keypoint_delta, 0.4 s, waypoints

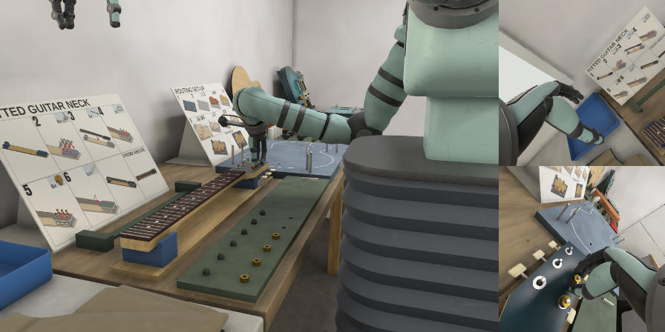R 23 271 1156, -1 100 0, 34 0 94, 22, tips 13 23 105, 21 57 105, 5 58 105. L -227 -60 631, 0 100 0, 94 0 -34, 70, tips 12 2 105, 18 -80 105, 3 -81 105. Base. Camera 329, 0 24 97, 100 0 0

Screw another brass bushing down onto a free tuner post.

R499500501516499502486499498t500499500i499500500m501499500 L500500500t500500500i500500500m500500500 B500500500
